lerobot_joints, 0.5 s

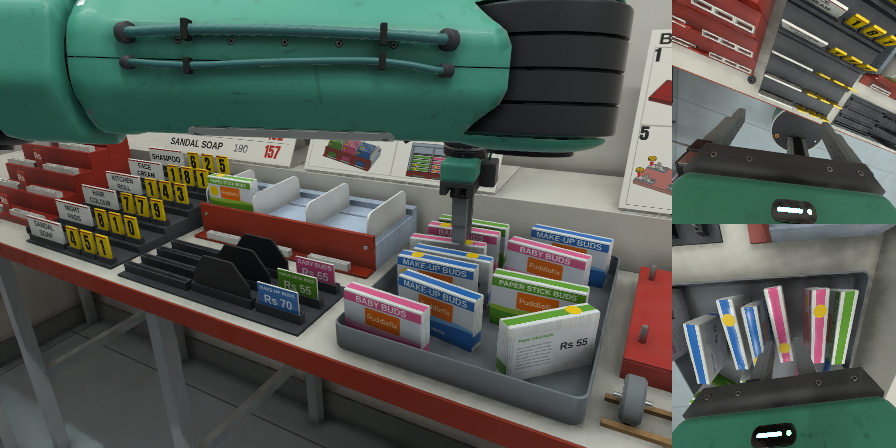R joints 74 78 -83 93 -94 80 111, 533 -564 919, 1 1 -100, 99 -11 1, 29. L joints 76 45 -57 107 87 -115 58, 557 248 1102, 0 0 -100, 0 -100 0, 110. Torso joints 654. Base. Camera -194 -627 1226, 87 32 -38, 33 -94 -5
{"right_j1.pos": 73.9, "right_j2.pos": 78.1, "right_j3.pos": -83.2, "right_j4.pos": 92.6, "right_j5.pos": -93.7, "right_j6.pos": 80.4, "right_j7.pos": 110.9, "right_grip.pos": 26, "left_j1.pos": 76.4, "left_j2.pos": 45.3, "left_j3.pos": -56.7, "left_j4.pos": 106.6, "left_j5.pos": 87.0, "left_j6.pos": -115.1, "left_j7.pos": 57.8, "left_grip.pos": 100, "t1.pos": 654.1, "forward.pos": 0.0, "left.pos": 0.0, "turn_left.pos": 0.0}

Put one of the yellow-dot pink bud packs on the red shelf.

{"right_j1.pos": 71.9, "right_j2.pos": 77.5, "right_j3.pos": -83.7, "right_j4.pos": 92.1, "right_j5.pos": -94.3, "right_j6.pos": 77.9, "right_j7.pos": 111.1, "right_grip.pos": 26, "left_j1.pos": 75.9, "left_j2.pos": 45.4, "left_j3.pos": -56.9, "left_j4.pos": 106.8, "left_j5.pos": 86.6, "left_j6.pos": -114.7, "left_j7.pos": 57.7, "left_grip.pos": 100, "t1.pos": 658.8, "forward.pos": 0.0, "left.pos": 0.1, "turn_left.pos": 0.0}
